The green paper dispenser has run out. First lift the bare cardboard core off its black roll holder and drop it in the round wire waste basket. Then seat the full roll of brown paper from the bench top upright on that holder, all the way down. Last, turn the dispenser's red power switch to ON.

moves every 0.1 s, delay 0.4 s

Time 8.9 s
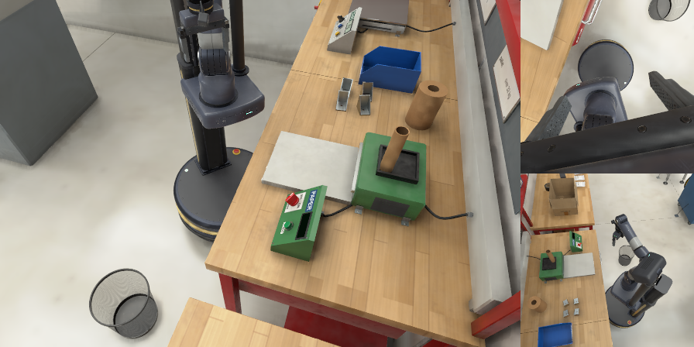C551 R467644477500600500411500454110e462600560

hold
R503500499
R509501497498499499500
R516502495497498498500
R521503494496498497500
R528504491495497496500
R535505489494496495500
R540506488494496494500
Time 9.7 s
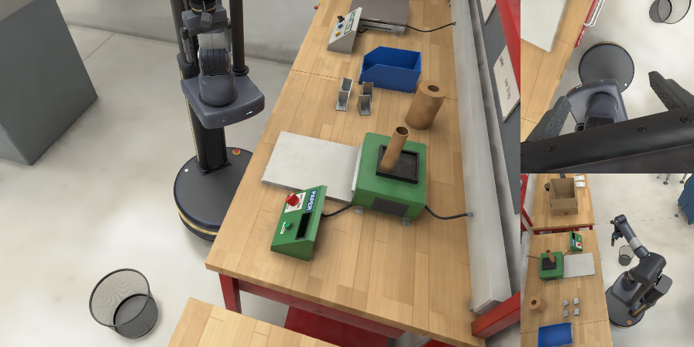C551 R470645477501600498412500453110e462600560

R541506488493496494500
R541505488493495495500
R540503489493495495500
R541504488493496494500
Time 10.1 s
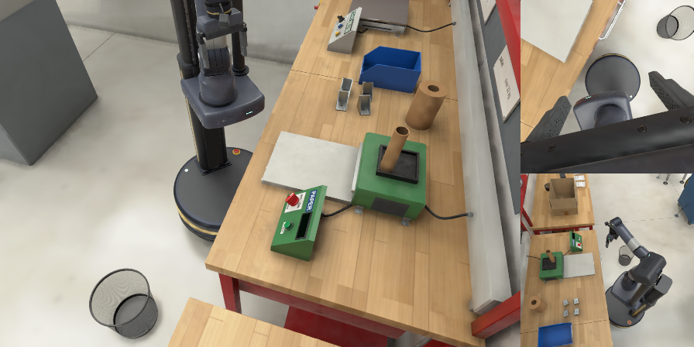C551 R483647472507599490414501449110e460599559

R541505488493496494500
R540506488493496494500
R540505488493496494500
R541505489493495494500
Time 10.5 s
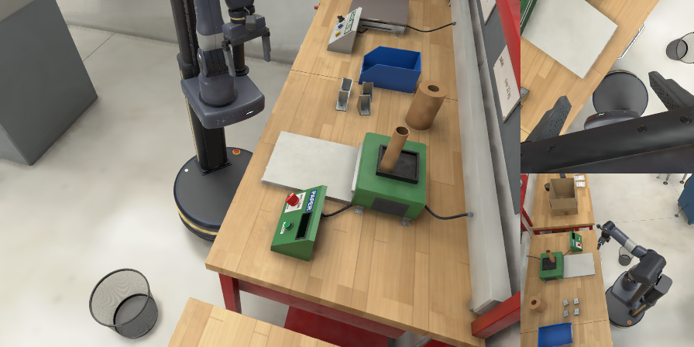C551 R504649467516597480418502443110e459599554

R541504489493495494500
R541504489493496494500
R540504488493496494500
R536503489493496495500
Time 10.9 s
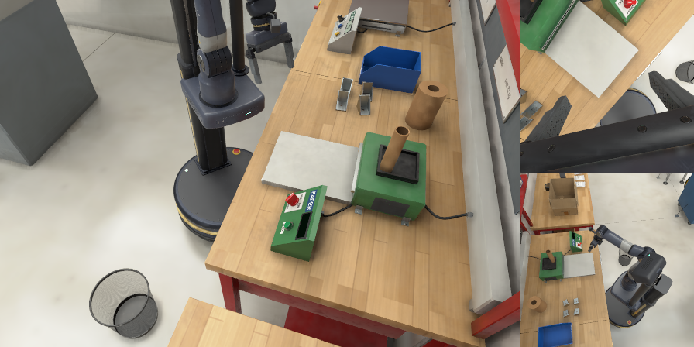C551 R519651462524593473422502438110e460598550

R531503490494497496500
R524503492495497496500
R517502494497498497500
R510501497498499498500
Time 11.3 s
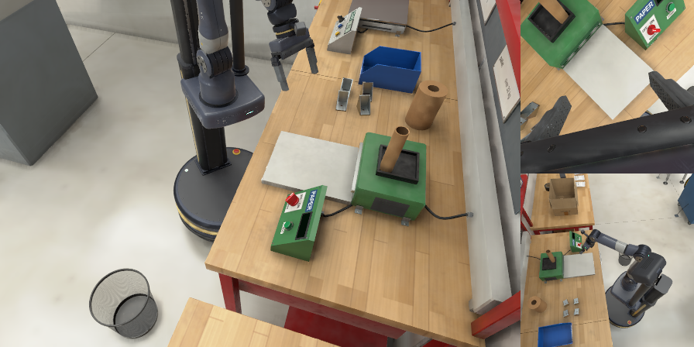C551 R537653457533588465426501433110e464598544

hold
hold
hold
hold
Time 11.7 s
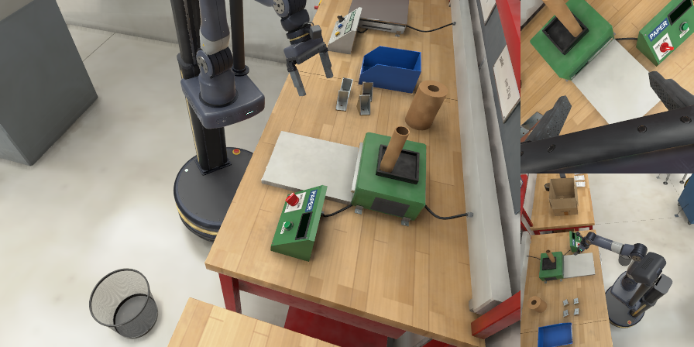C551 R547655454537584461428500430110e468598539

hold
R498499499
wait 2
R500500500
R505502498499499499500
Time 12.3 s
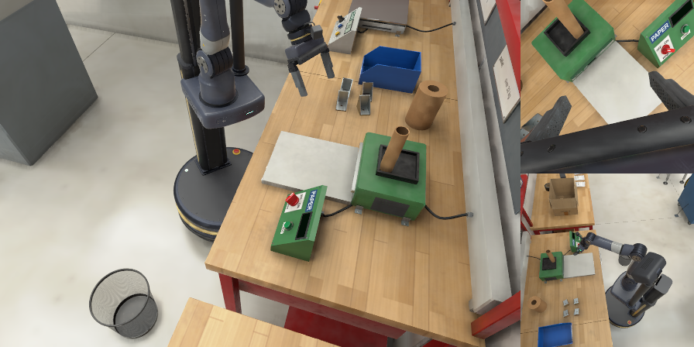C551 R547655454538584461428500430110e468598539

R512505496498499498496
R518508493498499497500
R524510490497499496493
R531512486496498495500
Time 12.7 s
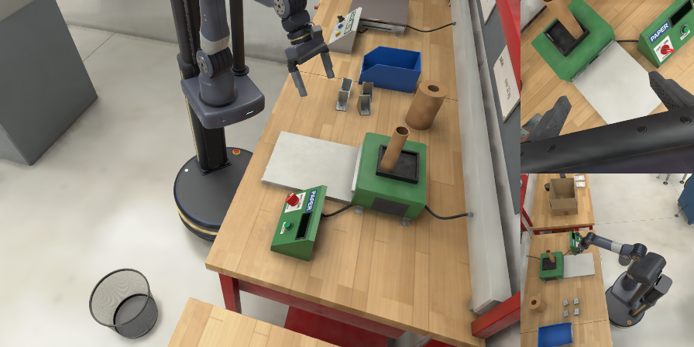C551 R548655453539583460429500430110e469599539

R537514484495498495496
R538514483494498494500
R537513484494498493496
R537514484494498493500
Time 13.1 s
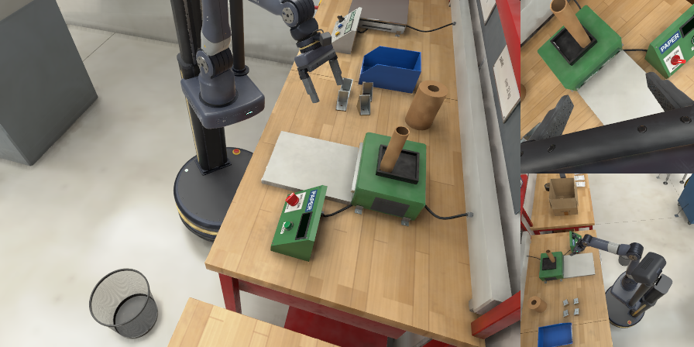C551 R557658450543580458430500429103e472599535

R538514483494498494497
R538514483494498494500
R536513484495498493497
R532511486495498494500
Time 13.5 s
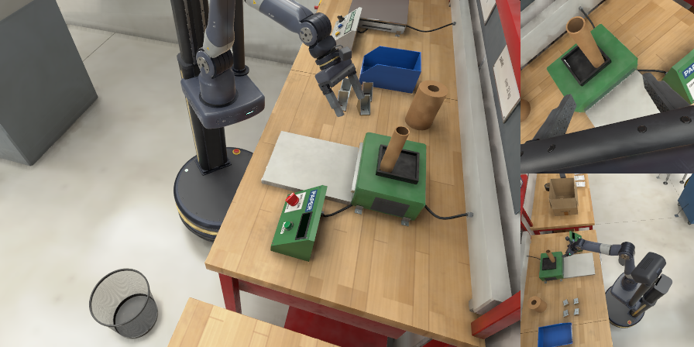C551 R573665442551572453432501427095e482602527

R526509488496498495500
R519506492497498496500
R512504495497499497500
R506501498
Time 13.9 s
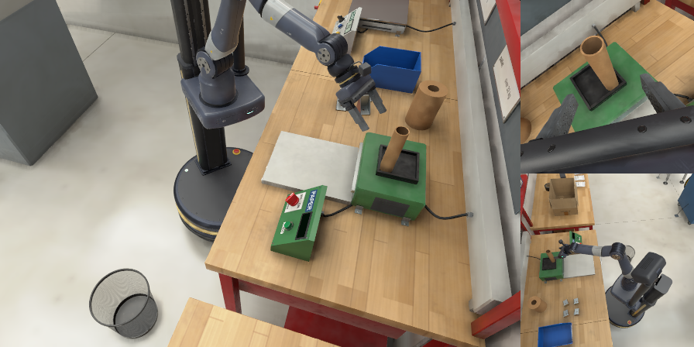C551 R590671435558564450434500425089e493607518

R501499500500500500503
R498499500500500500500
R498499500500500500497
hold
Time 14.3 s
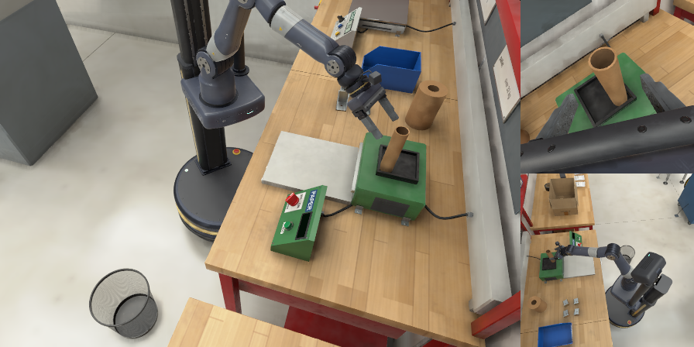C551 R598674431562559448435500424089e500612514

hold
hold
hold
hold
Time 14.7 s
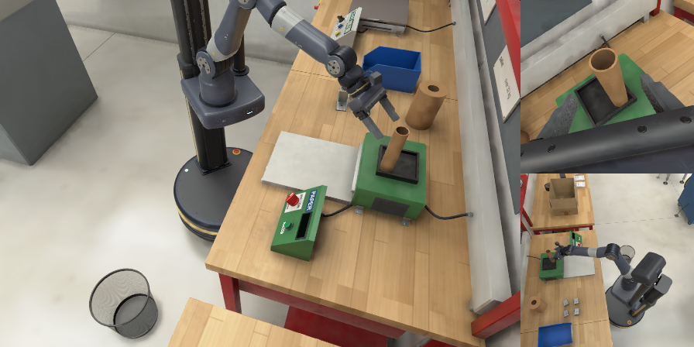C551 R598674431562559448435500424088e500612513

R498499501
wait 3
R501501499500500499497
R504504496500500499505
R507507492
R509509489500500500496
R512512487
R514513486499500500496
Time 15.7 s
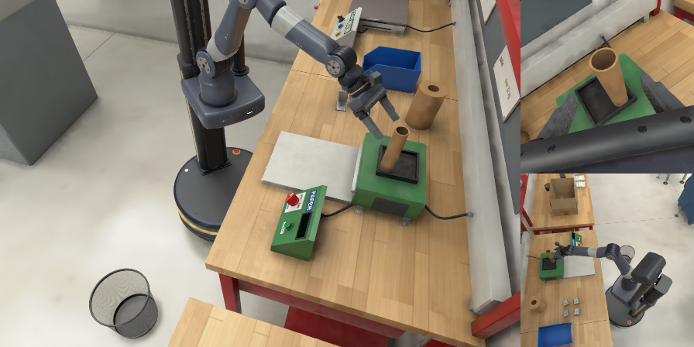C551 R599675431562559448435500424084e501613513

R513512488
R511509491500500499496
R508506493
R505504495500500499496
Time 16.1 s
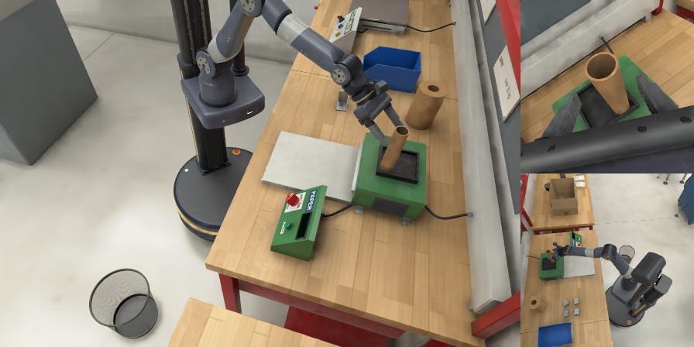C551 R603679427562559448436500424079e505617509

R502502497
R499500499499500500496
hold
R498498501500500500496
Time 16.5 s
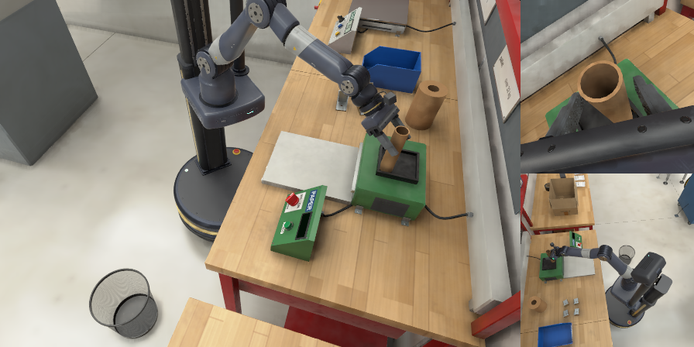C551 R608684422562559448436500424071e510622505

hold
R499498501500500500496
hold
R499499501500500500496
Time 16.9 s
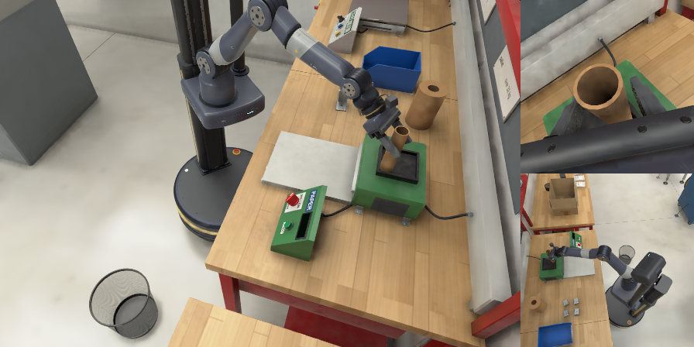C551 R609685421562558448436500424063e511623504

hold
R498499500500500499496
hold
R498499500500500500496
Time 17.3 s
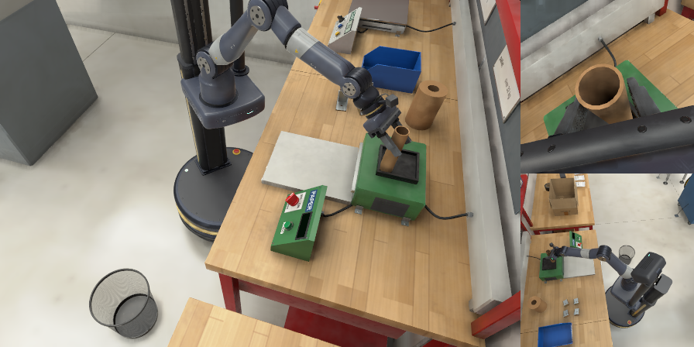C551 R609685421562559448436500424051e511623504

hold
R499498501500500500496
hold
R498498501500500500496
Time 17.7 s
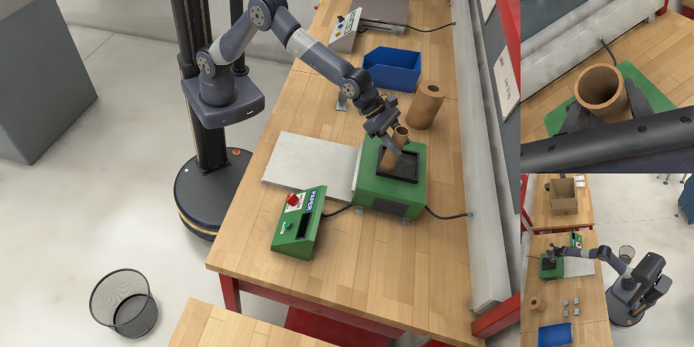C551 R609685421562558448436500424044e511623504

hold
R498499500500500500496
hold
hold
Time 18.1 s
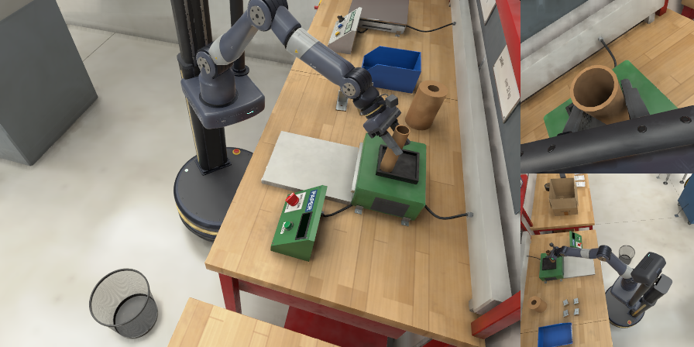C551 R609685421562558448436500424040e511623504

R499499501500500500505
hold
R499498501
R498495501
R498490501
R498484501
R498480501
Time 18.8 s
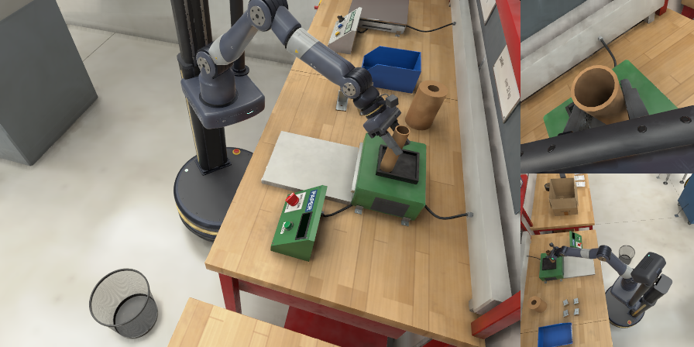C551 R609685421562559448436500424039e511623504

R498476501
R498472501
R497474501
R498479501
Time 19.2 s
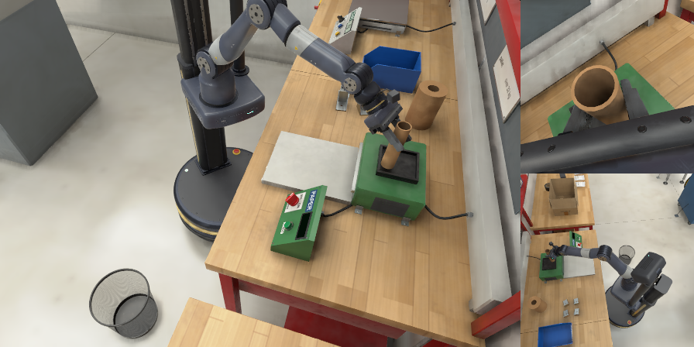C551 R609680421562559448436500424039e511622505

R499485500
R499488500
hold
hold
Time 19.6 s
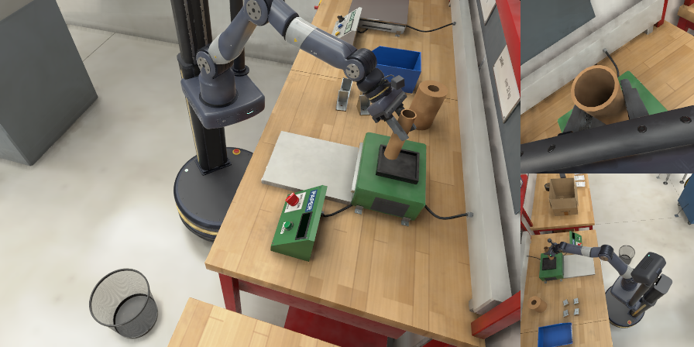C551 R609669422562559448436500424039e509620506

hold
R493498495500501499500
R486497489500502500500
R478497483500503500500
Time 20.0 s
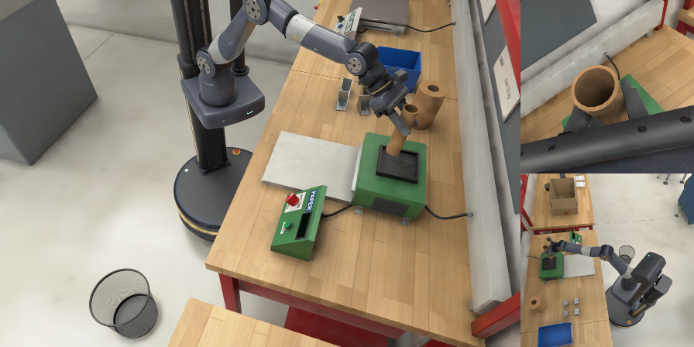C551 R609666422562559448436500424039e508620506

R473498479501505500500
R464498473501507501500
R457498469501508501500
R453498469501508501500
R454498470501508501500
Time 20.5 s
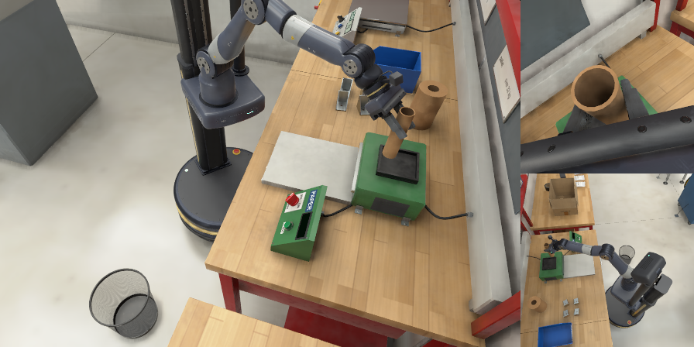C551 R604666417561559446433500425039e506619505

R454498471501509501500
R454500472501509501500
R454499474501508501500
R455498475501508501500
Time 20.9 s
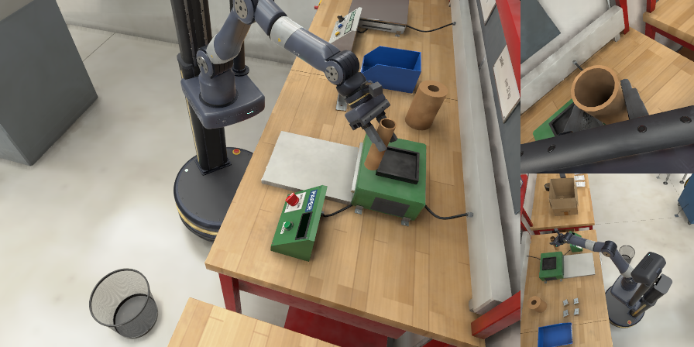C551 R587665405554560441426501433039e500617502

R454497475501508501500
R453498475501508501500
R453498476501509501500
R454498479501509501500
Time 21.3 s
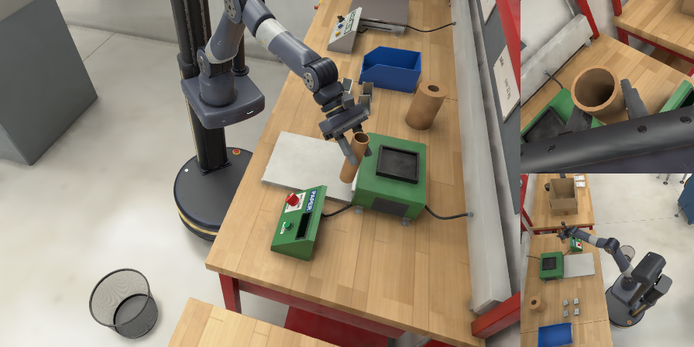C551 R567665392545562436418501443039e494616499

R451499480501508501500
R447500480501509500500
R448502483501509500500
R448504486501509501500
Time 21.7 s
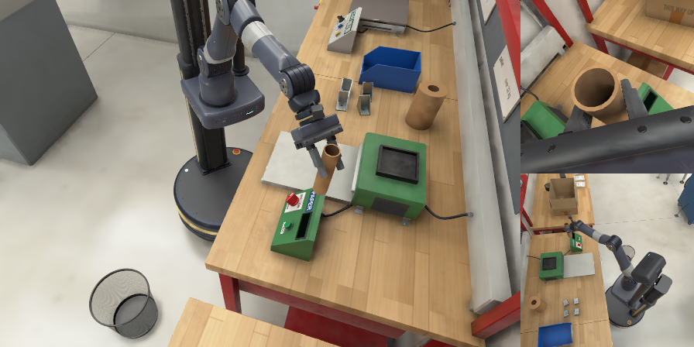C551 R545665380535564432411501455039e487616495

R448504487501508501500
R447503488501508500500
R447503490501509500500
R446503491500509500500
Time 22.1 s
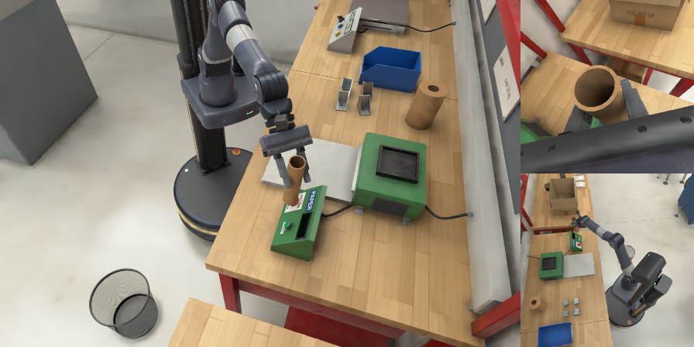C551 R525665373527565429406501465039e481616493

R447504493500508501500
R447504494501508501500
R448505494501509500500
R451506495501509500500
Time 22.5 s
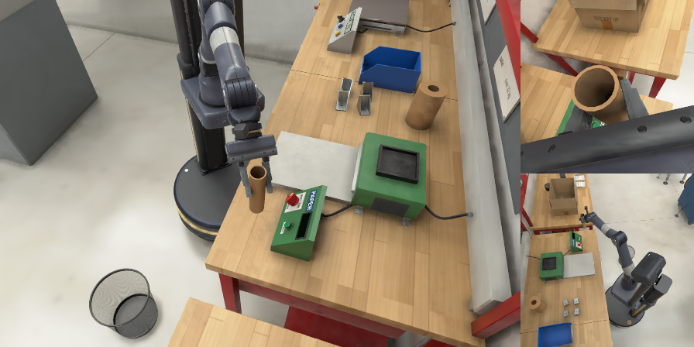C551 R502667367517567428403501477039e475616492

R452507496501508500500
R450507497501508500500
R450510499501508500500
R450514501501508501500
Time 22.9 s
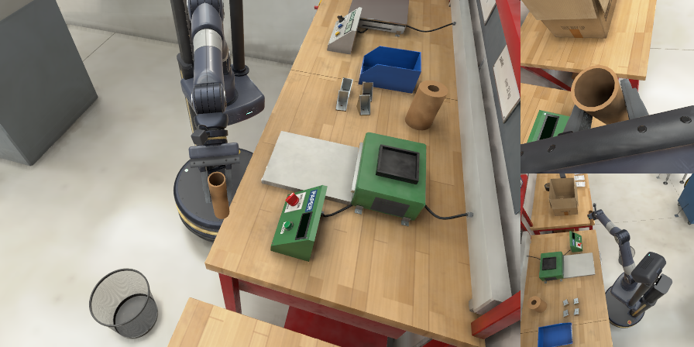C551 R477670364507568427400501491039e466616490

R451517503501507500500
R450520504501507500500
R450522505501508500500
R452525506501508500500
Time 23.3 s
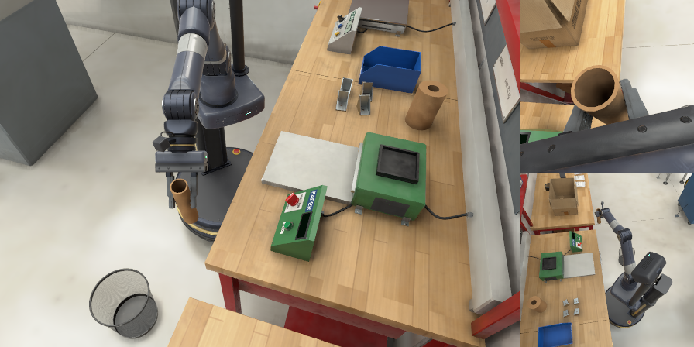C551 R455674363498569428400501503039e460618488

R453525507501508500500
R452527508501508500500
R454528508501507500500
R456529509501507500500
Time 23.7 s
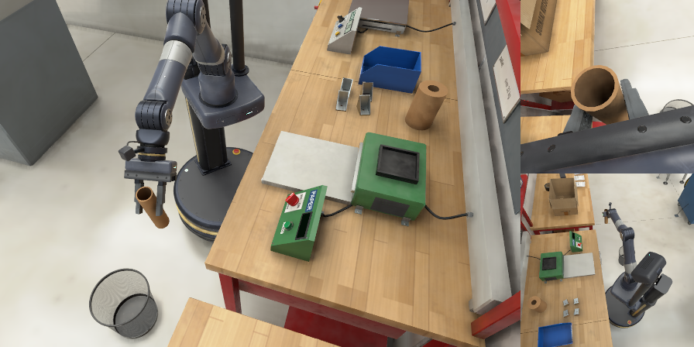C551 R436683364491570429401501513039e454620487

R458529509501508500500
R459529509501508501500
R460530509501507501500
R462530509500506500500
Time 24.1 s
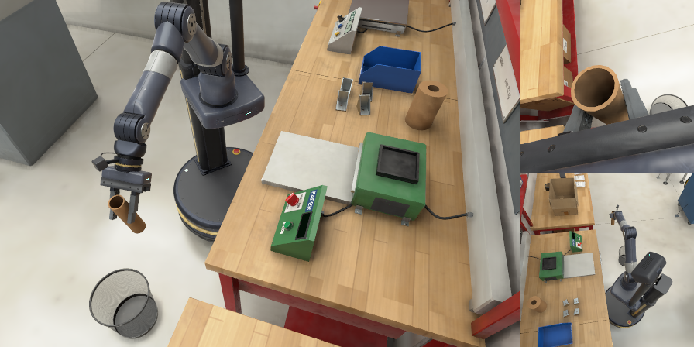C551 R416695367484571432403501524039e446623484

R464530509500505500500
R465532509500505500500
R466533509500505500500
R467535510500505500500
